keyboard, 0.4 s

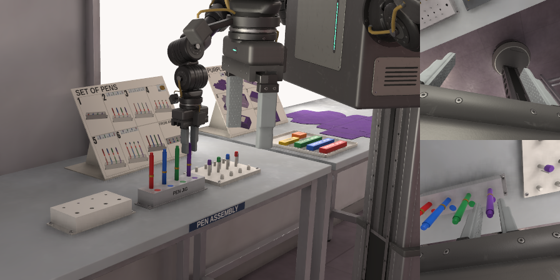R -45 477 1774, 0 100 0, 63 0 77, 27. L 58 194 836, 0 100 0, -29 0 96, 110. Base. Camera 1465, 1 25 97, 100 -3 0

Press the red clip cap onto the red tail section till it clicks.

R> d8 r52 w12 x1
